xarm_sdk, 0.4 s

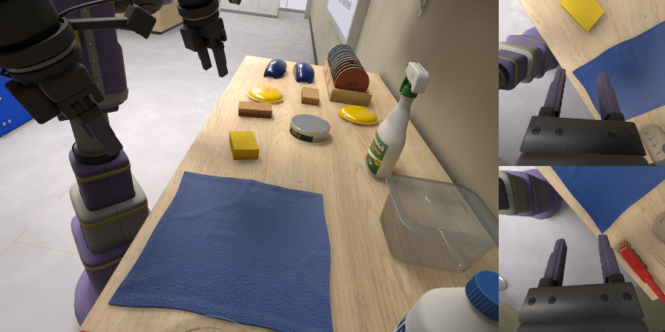R 477 -50 239, -6 33 -94, 98 17 -1, 38. L 311 202 243, -6 33 -94, 99 17 0, 38. Camera 808 -100 423, -62 53 -58, 59 80 10
right.set_servo_cartesian([477.1, -50.4, 238.6, -179.6, -19.5, 99.8])
right.set_gripper_position(477)
left.set_servo_cartesian([310.9, 202.4, 243.1, 179.9, -19.7, 99.8])
left.set_gripper_position(477)

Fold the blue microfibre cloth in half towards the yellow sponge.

right.set_servo_cartesian([519.2, -69.6, 254.5, -180.1, -29.1, 60.8])
right.set_gripper_position(389)
left.set_servo_cartesian([324.7, 145.8, 257.9, 180.0, -29.1, 60.3])
left.set_gripper_position(390)
